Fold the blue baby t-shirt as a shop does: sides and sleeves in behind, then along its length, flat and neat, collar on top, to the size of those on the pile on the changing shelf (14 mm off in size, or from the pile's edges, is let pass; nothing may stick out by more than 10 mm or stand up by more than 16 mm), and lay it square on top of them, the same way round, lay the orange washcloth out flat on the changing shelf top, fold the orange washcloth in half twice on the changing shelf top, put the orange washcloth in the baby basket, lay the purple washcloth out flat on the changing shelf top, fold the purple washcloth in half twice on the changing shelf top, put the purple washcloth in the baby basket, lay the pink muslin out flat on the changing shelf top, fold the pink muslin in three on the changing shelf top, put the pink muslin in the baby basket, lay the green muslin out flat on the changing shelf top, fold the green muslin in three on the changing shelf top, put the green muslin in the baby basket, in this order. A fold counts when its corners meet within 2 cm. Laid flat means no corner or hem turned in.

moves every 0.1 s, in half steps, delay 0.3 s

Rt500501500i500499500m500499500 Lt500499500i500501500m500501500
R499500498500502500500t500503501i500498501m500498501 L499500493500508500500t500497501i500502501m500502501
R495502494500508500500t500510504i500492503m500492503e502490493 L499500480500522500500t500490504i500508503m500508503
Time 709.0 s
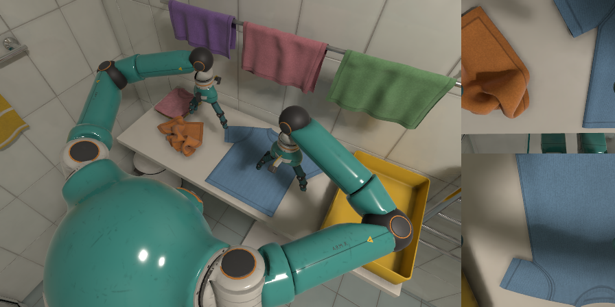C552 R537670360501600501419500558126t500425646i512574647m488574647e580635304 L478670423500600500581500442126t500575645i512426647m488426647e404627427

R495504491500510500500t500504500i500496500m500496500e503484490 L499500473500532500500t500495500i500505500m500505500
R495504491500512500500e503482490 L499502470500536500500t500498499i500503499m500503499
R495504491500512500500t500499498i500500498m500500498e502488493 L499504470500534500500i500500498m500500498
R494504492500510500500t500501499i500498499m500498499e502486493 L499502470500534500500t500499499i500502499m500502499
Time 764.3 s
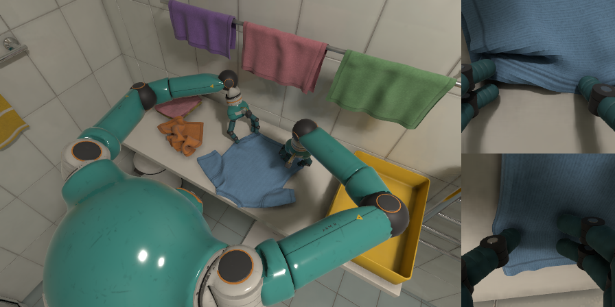C552 R557697393507596527414492551030t500476646i512524646m488523646e578630309 L512697425527592472418507443070t500544646i512457647m488458646e422646425

Ri500499501 L490502510
L493502508
L497500505
L498484504
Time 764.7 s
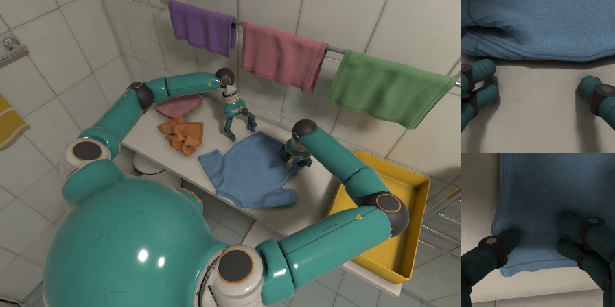C552 R557697393507596527414492551030t500476645i512523646m488523646e578630309 L509697428527592472418507443071t500545646i512457647m488458646e420646425

L501464502t500499501
L503440500
Ri500501500 L502432499
L500454500
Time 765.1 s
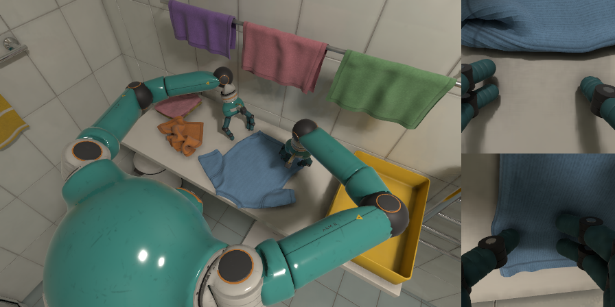C552 R557697393507596527414492551030t500476645i512523647m488523646e578630309 L508694429527592472418507443071t500545645i512457647m488458646e419644426

L501484502
L501500502
hold
hold
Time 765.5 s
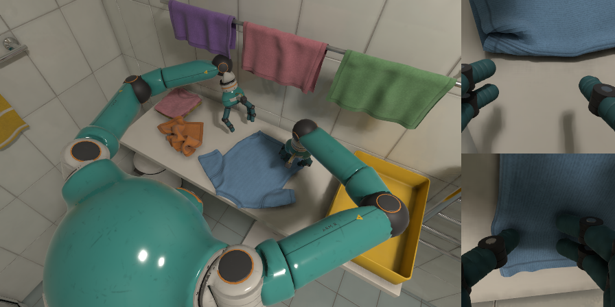C552 R557697393507596527414492551030t500476645i512523647m488523646e578630309 L508684429527592472418507443070t500544646i512457647m488458646e420640426

hold
hold
L501502502
Rt500498502
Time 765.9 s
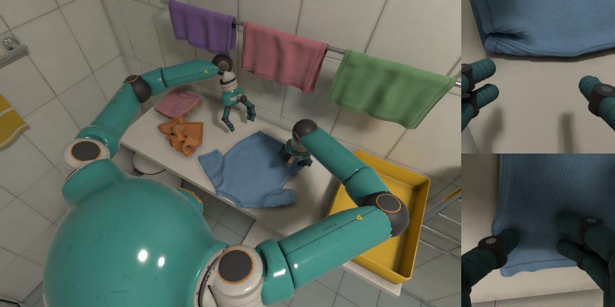C552 R557697393507596527414492551030t500476645i512523647m488523646e578630309 L508684429527592472418507443070t500544646i512457647m488458646e420640426

hold
hold
Rt500498501
hold
